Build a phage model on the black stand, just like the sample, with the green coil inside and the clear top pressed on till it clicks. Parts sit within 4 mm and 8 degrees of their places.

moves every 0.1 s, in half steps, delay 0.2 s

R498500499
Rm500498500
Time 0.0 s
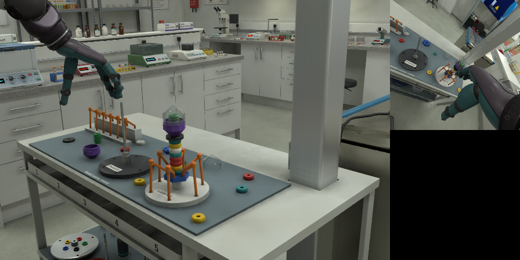C517 R438548479500600500582500557096t515488623i521606624m504606625r487607622l472604602e339456470

Ri498500500m500481499r500489501l500498501
Ri496500500m500456485r500458494l502476507
R500498500i495500500m502446462r502437467l506446496
Rm502461457r503451448l507440468
Ri498500500m502484471l505464455
Rl501491466
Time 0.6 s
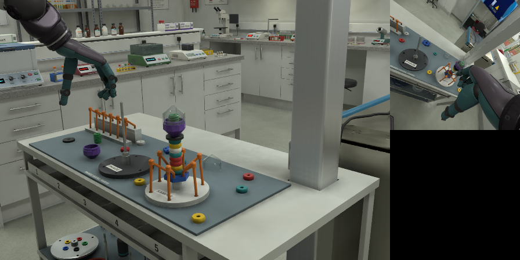C517 R437548479500600500582500557079t515488623i517606624m504559607r488560612l474574609e339456470

Rm500499494l500501485
Rm500500495r500501495
R498496499l500500497
R498484499e500484500
R498468499e500468500
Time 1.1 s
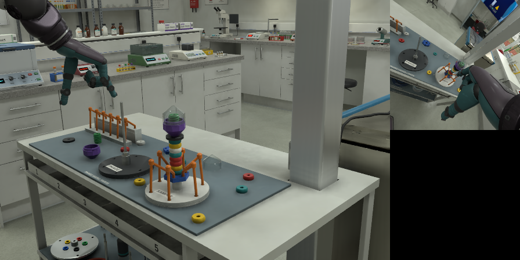C517 R438548479500600500582500557072t515488623i515606624m506543575r490539569l479539561e339456470

R500450498e500452500
R500436498e496446501
R500432498e494444499
R498434499e496444499
R498440499e498444500
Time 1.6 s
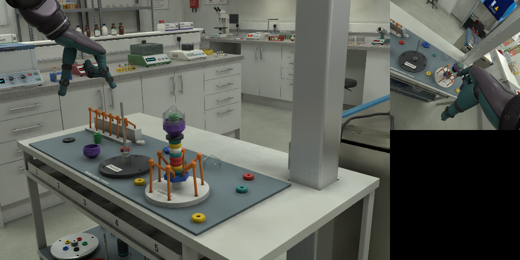C517 R438542479500600500582500557072t515488623i515606624m506543574r490540566l478539559e339450471

R500444498e500444500
R500446500e502444500
R500446500e502444500
R500446500e502444500
R498444499e500444500
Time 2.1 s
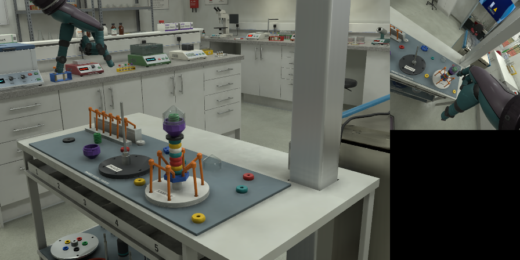C517 R438529479500600500582500557072t515488623i515606624m506543574r490540566l478539559e338439470

R498448499e502444501
R498460499e506448501
hold
hold
hold
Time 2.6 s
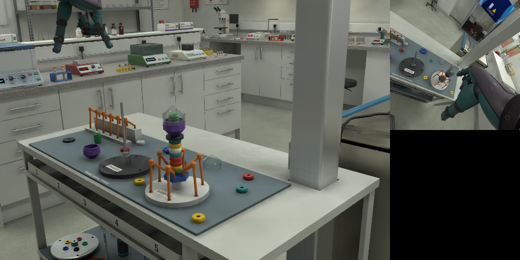C517 R438519479500600500582500557072t515488623i515606624m506543574r490540566l478539559e339428471

hold
hold
B503497502
B511489506
B522479511
B532470516
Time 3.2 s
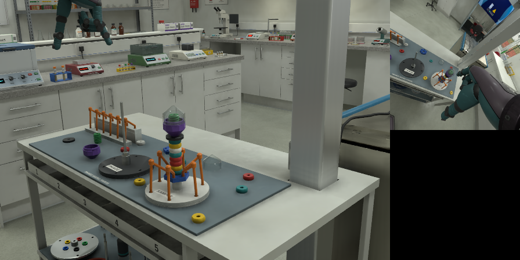C517 R438518479500600500582500557072t515488623i515606624m506543574r490540566l478539559e340426470

B540464520
B545460523
B548458525
B547458525
B543460523
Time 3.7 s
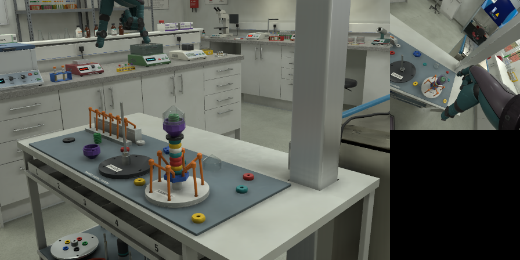C517 R462518484500600500578500562072t515488623i515606624m506543574r490540566l478539559e362426469

B537466519
B529473515
B519482510
B509492505
hold
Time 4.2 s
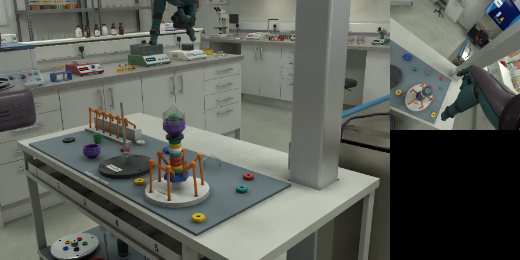C517 R487518491499600500573500568072t515488623i515606624m506543574r490540566l478539559e389426469

hold
hold
hold
hold
hold
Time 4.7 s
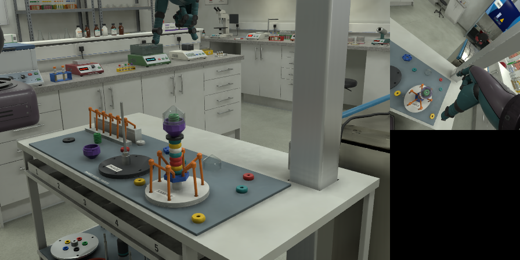C517 R488518492500600500573500568072t515488623i515606624m506543574r490540566l478539559e392426469

hold
R496518517502496501500t500504501i500496501
R495542538503492503500t500512502i500489502
R493570565505486505500t500513501i500486501
R491588584506484507500t500505501i500494501
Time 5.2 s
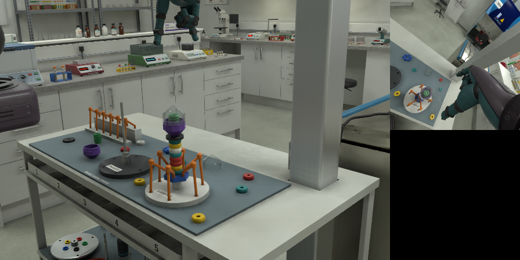C517 R488519493499600500572500569067t515490624i515602625m506543574r490540566l478539559e392426469

R490598595508482506500t500517501i500483501m500500498r500501498l501501498
R489600599508480508500t500503500i500498500m500500501r500501500l501500500
R487602600508480508500t500499499m500500501r500500501
R487602600508480508500t500495499i500504499l500500501
R487604600508480508500t500513500i501485499m500500498r500500498l500501499
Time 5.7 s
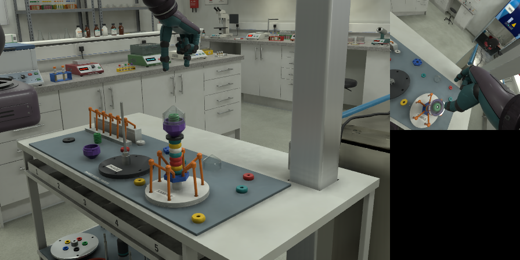C517 R486537510494600504564501577043t515507625i515586626m506543574r490541565l479539559e406429472

R487606600508480508500t500501500i500501500m500501500r499500500l500500501
R487604602506480509500t500497499m500500501l500500501
R485604602506480509500m500500501r500500501
R485602602506480509500
R484604598506480509500
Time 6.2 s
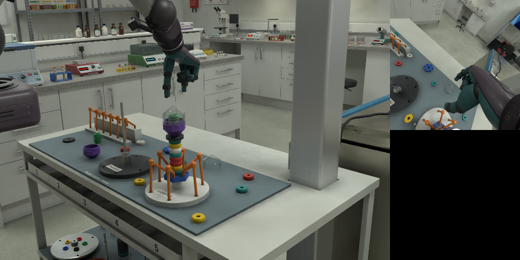C517 R484558530487599507552501585046t515505625i515589626m506544575r490540566l479539560e427437477

R486602596506480509500
R485602594506480509500
R484600596506480509500
R484600596507480511500e562602570
R485602600505480511500e550610581
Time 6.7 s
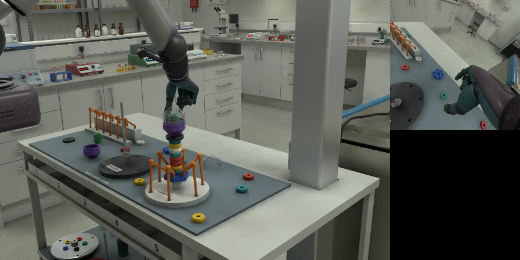C517 R481578550479597508540501592048t515504624i515590626m506544575r490540566l479539560e446454485

R486604604504480509500e541616587
R487606602504480509500e531622587
R488602597504480509500
R489590585504484509500
R492572570501486506500
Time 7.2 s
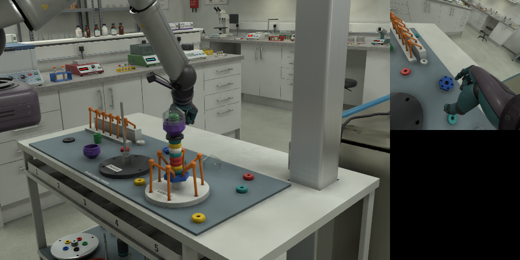C517 R478599571471595507526501596048t515504624i515590626m506544575r490540566l479539560e456475500

R494546545501492504500
hold
hold
R500500500502500500500
hold
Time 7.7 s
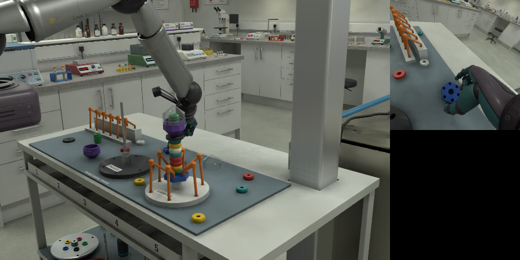C517 R477611582466594506519501598048t515504624i515590626m506544575r490540566l479539560e457492511

hold
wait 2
R497498497
R497496497
hold
hold
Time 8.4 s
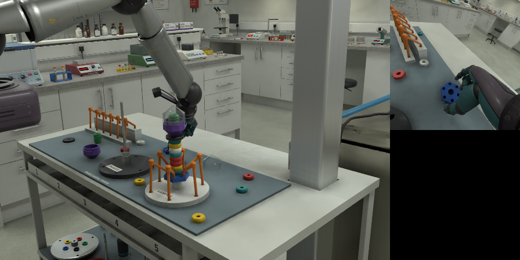C517 R477611582466594506519500598048t515504624i515590626m506544575r490540566l479539560e457493511

hold
R498512500t500502500i500498499
R499526502t500507500i500496500m500500499r500500499l500500499
R497536503t500502500i500499500m500500499r500499500l501500500
R496534501m501500500r500499500
R498522499m500500501r500500501
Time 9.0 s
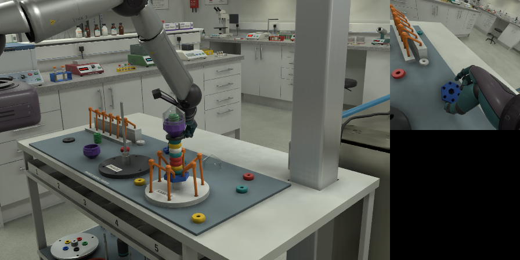C517 R477613582466594506519500598043t515508624i515587625m506544574r490540566l479539559e457494511

Rr500501500
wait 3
Rt500505500i500496500
hold
Rt500505500i500496500
Rt500505500i500496500
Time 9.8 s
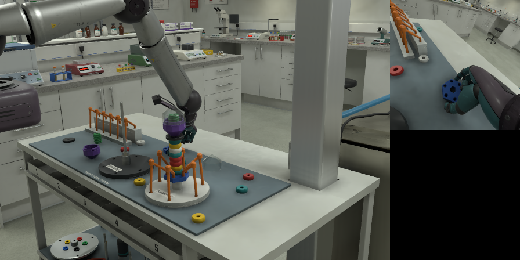C517 R477617582466594506519500598043t515507624i515587626m506544575r490540566l479539560e458498512

Ri500496500
Ri499500500
Ri500497500m500500499l500500499
Rt500507500i501492500m500500497r500500497l500500498
R500492498t500511499i501488499l500500497
R500478498m500500497r500500497
R500450498t500512499i500488499m500500497r500500497l501500497
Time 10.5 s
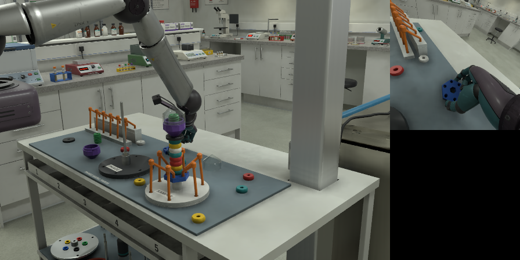C517 R477616582466594506519500598036t516512624i515582626m506544573r490540565l479539558e458498512

R497414497i501488499m500500497r500500497
R489388490500496500500m500500497r500500497l500500498
R476372477500492500500t501513499m500500497r500500497l500500498e465388484
R462372462500488500500
R451376450500484500500m500500497r500501498l500501498
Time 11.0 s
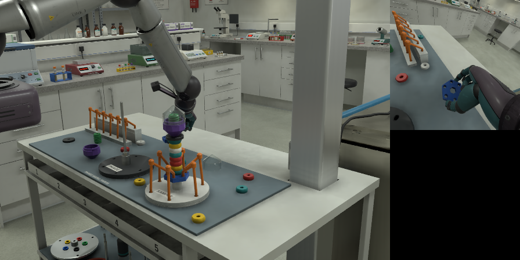C517 R476604582466594506518500598035t515512624i515581626m506544568r490540560l479539554e456488510

R442384438500480500500
R436388429500476500500t501512499m500500497r499501498
R432394421499474502500
R427398419499474502500m500501498r500501499l500501499
R425402417499472502500e436410454
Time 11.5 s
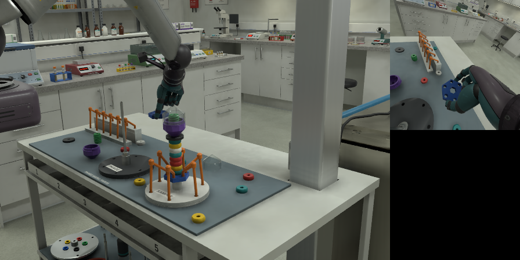C517 R466580571467594503507500600035t515513624i515581626m506544564r490541557l479540552e448466503

R421404418500472502500e430414455
R421410416500472500500r499501499
R418422413500470500500
R428456420498474500500
R447502443499480502500
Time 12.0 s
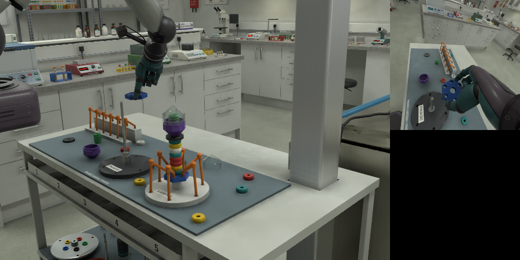C517 R451561555467594496488500599036t515513624i515581626m506545562r490542556l478541551e436447493

R472528468
R489530486
hold
hold
hold
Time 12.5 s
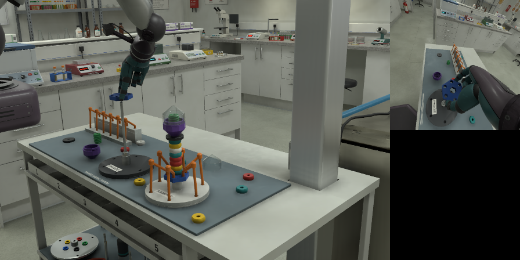C517 R443561546466594492478500598036t515513624i515581626m506545562r490542556l478541551e431443488

hold
R498508500496500499500
R499518502494502499500
R497544503494502499500
R498570500
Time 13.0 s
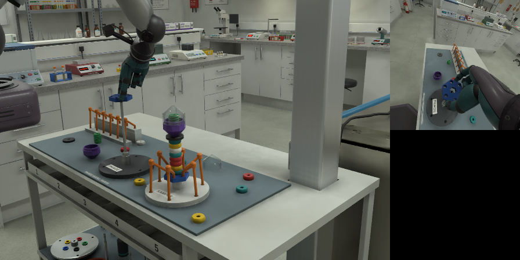C517 R443562546467594491478501598036t515513624i515581626m506545562r490542556l478541551e432443489

R500594500
R502608500
R500614500
R500616498e570586525
R497614497
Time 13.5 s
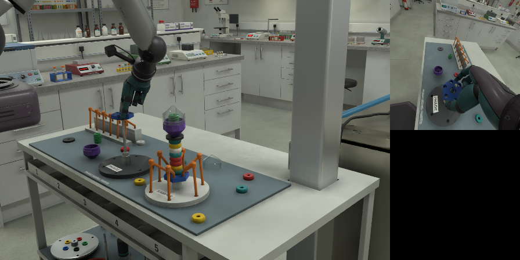C517 R443578547466594489479503598036t515513624i515581626m506545562r490542556l478541551e440451493

R497610497
R497590497
R498568499
R498546499t502512499i500488499r500501500
R498534499
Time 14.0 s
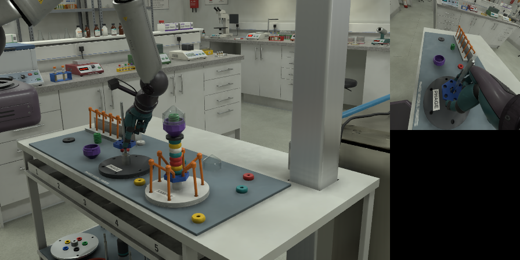C517 R443599547466594489479503598036t515513624i515581626m506545562r490542556l478541551e453468496

R500520498
hold
hold
hold
hold
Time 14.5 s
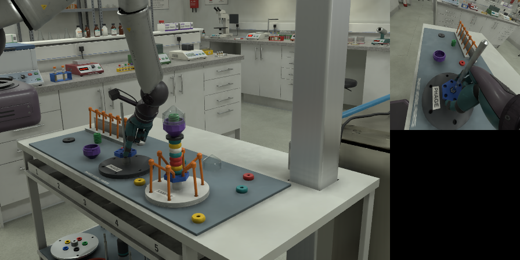C517 R443605547467594490479503598036t516512624i514581625m506545562r490543556l478541551e457474497

Rt500506500i501494500
Rt501500500i500499500
R500496500t500498500i500502500
Rt500496500i500504500
R502494501t499493500i500507500m500499503r500499502l500499502
R504490501i500505500m500498507r500500504l500499504
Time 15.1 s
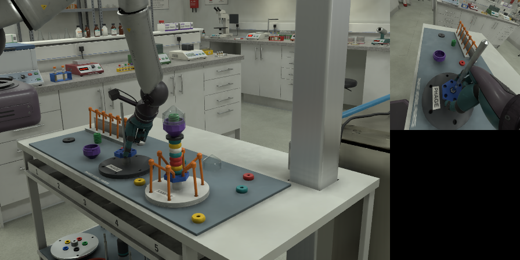C517 R443605547467594490479503598038t517511625i514583625m506545562r490543556l478541551e457475497

R524472507t499497500m500498507r500498505l500499503
R550456511500502500500i501500500m500500506r500499503l501499505
R584452509500510500500m500501505r500500502
R610462503500520500500m500501504r500500502l501499504e497492497
R630482492502528500500r500500502l500500502e511510487
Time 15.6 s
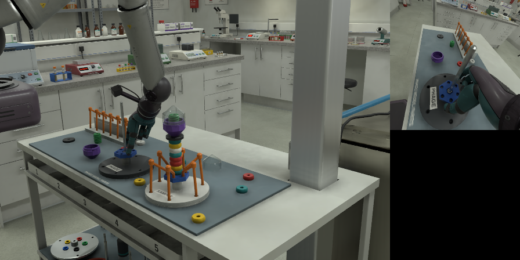C517 R446601548467594490479503598046t515504625i514589626m506543570r490541561l478540556e455472497

R642496483502534500500r500500502
R646508474502538500500r500500502
R644512466502540500500
R641514452502542500500r500499501
R636516439502542500500r500499501
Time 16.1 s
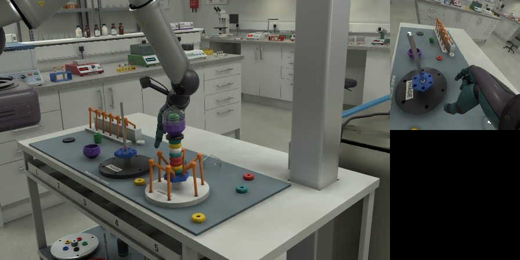C517 R470597547465594496497503600047t515504625i515588626m506544574r490541564l478539559e457474495

R629516427501542498500
R622516416501542498500e527538450
R613516405501542498500e523534449
R609516396501542498500
R599516388501540498500
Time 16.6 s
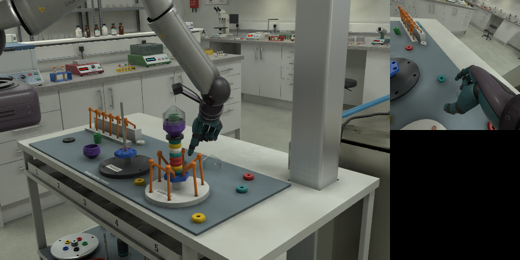C517 R497601536466594507525502597047t515504625i515589626m506544574r490540566l478539559e464482486

R593514381501540498500
R586512377500538498500
R579512381500536498500
R561526401500528498500
R540538427502520500500
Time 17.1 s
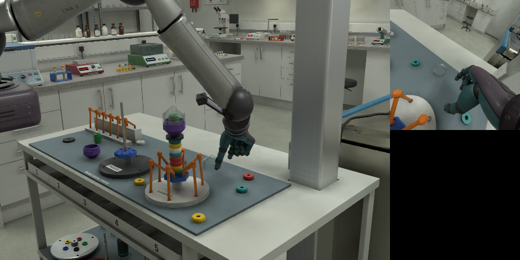C517 R518604515470594517550501586047t515504625i515588626m506544574r490540566l478539559e467488473

R521536458502512500500
hold
hold
hold
hold
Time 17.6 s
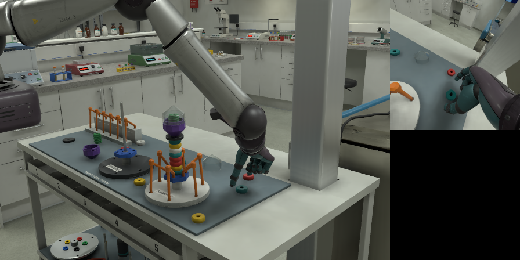C517 R527610501472594522562500578047t515504625i515588626m506544574r490540566l478539559e469495465

hold
hold
R496498501
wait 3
R495514497t500505500i500495500
R495528495t500511500i500489500e506526507
R494540493i500489500e506534507
R495538495t500509500i500494500e505532503
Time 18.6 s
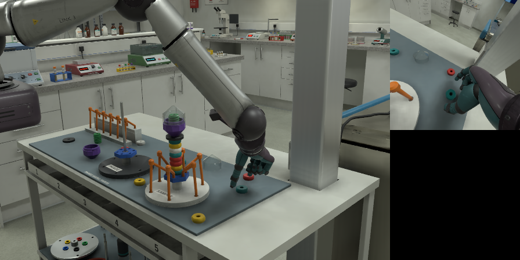C517 R527610501473594522562500578045t515506625i515587626m506544574r490540566l478539559e469495465

R495526497t500502500i500495500
Rt500502500
Rt500503500
Rt499503499i500496499
Rt499508499i500492499m500500498r500500498l501500498
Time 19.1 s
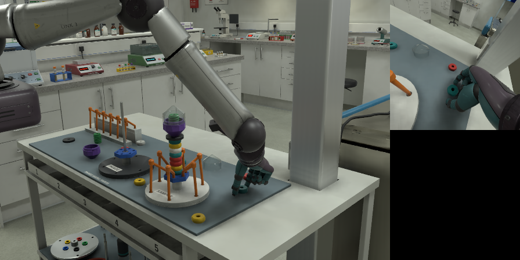C517 R526616500473594522562500578027t516517625i515575626m506544574r490540566l478539559e470501465

Rt499502500i500501500m500500501r500500501l501500500
Rt499505500i500497500m500500501r500500501
Rt499505500i500497500
Rt499506500
Ri500496500
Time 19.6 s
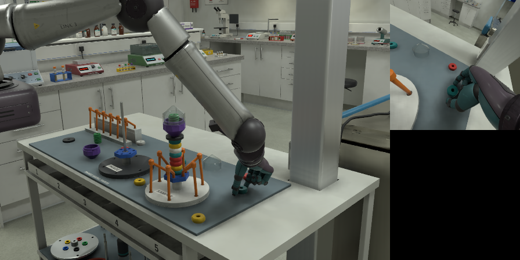C517 R526616500473594521562500578024t516518625i515571625m506543574r490540566l479539559e470501465

Rt499507499i500496500
Rt499508499
Ri500496500
Ri500496500
Ri500501500
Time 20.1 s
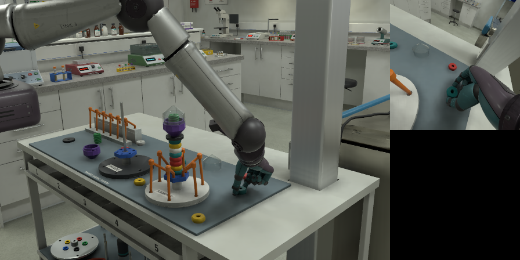C517 R526616500473594521562500578019t516520625i516565625m506543574r490540566l479539559e470501465

Rt499506499i500498499r500500499
Rt499508498i500495498m500500497r500500497l500500498
hold
Rt499508499m500500497r500500497l500500497
Rm500500497r500500497
R496500501m500500497r500500497l500500498
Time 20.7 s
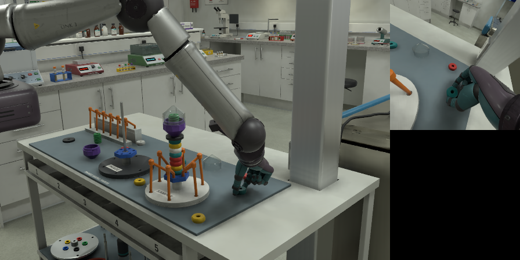C517 R526617500473594521562500578018t516520624i515563625m506544572r490540564l479539558e470501465

Rm500500497r500501498l500501498
R496492501m500500497r500501498
R498480500
R495454503500498498500
R490420509500496498500t500505499i500497500
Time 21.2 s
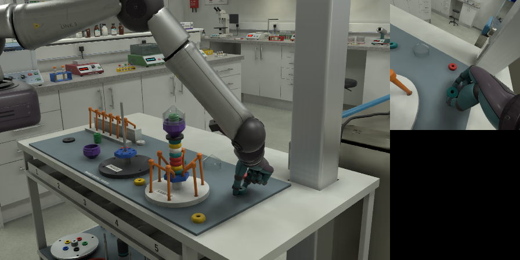C517 R526616500473594521562500578017t516521625i515563625m506544568r490541560l478540554e470500465

R475396524500492500500m500500501
R453390546500484500500i501496499r500500501
R431402566500476500500i501495499
R416418579500470500500
R405434584500466500500e466426547
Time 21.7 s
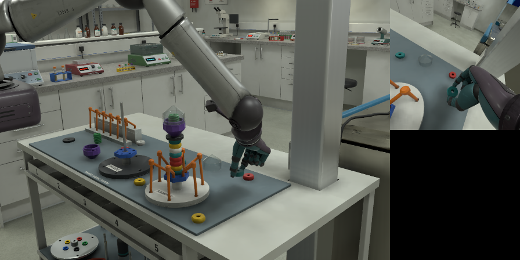C517 R523602503473594520559500580017t515522624i515565625m506544567r490541560l478540554e467487467

R401442585500466502500i501494498
R394444583500464502500t501505499
R391440577500464502500t501507499i501493498r500501499
R389438571500464500500i500494499m500500499
R389436567500464500500
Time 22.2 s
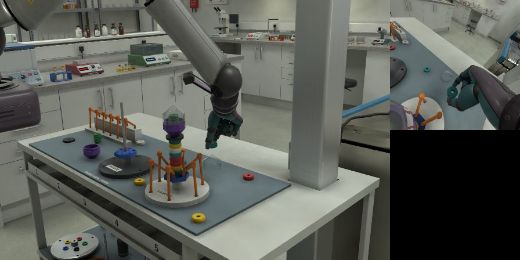C517 R506589519469594514541500591017t515522624i516564625m506544567r490541560l478540554e460472475

R386436566500464500500
R383438562500464502500e445440538
R380438559500464502500
R379440555500464502500
R377438552500464500500
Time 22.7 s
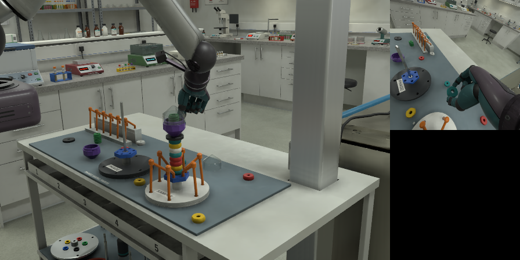C517 R484577532467594506517500598016t516523624i515564625m507544566r490542560l478540554e451459481

R373438546500466500500
R370436541500466500500
R366438534500466500500
R379456527500468502500
R406488518500474502500
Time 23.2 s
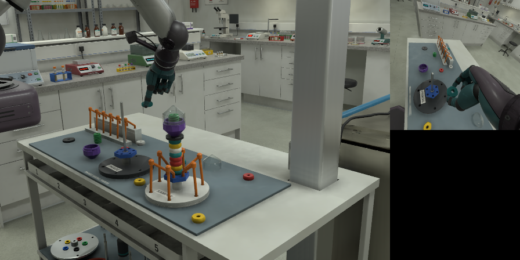C517 R460565542466594498493500600016t516523624i515564625m507544566r490542560l478540554e438447486

R439508512t500505499
R469514507500492500500i501495499m500500501
R486508501500496500500
Rr500500501
Rm500500501
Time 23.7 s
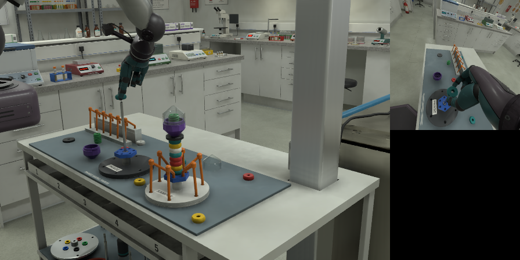C517 R442561547467594492478500597017t516522624i515564625m507544567r490542560l478540554e432443488

R500498498
hold
hold
R501498498
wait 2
R502506501
R503514503
R503526503
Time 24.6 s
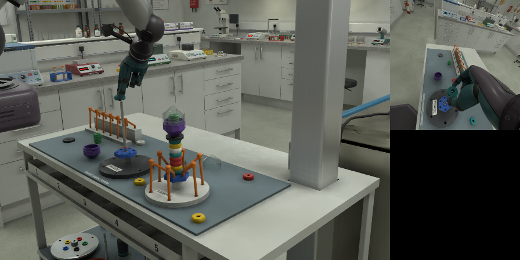C517 R442561547467594492477500597016t516522624i515564626m507544568r490542560l478540554e432443488

R500536502
R500556500e536534520
R500578498
R501594498
R502602500
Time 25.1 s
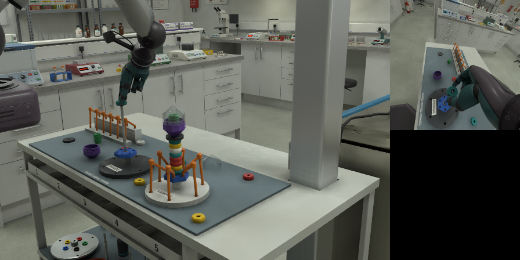C517 R443567547467594492477500597016t516523624i515564626m507544568r490542560l478540554e436446490

R500606500
R500606502
R500606500
R500600500e552584519
R500580498
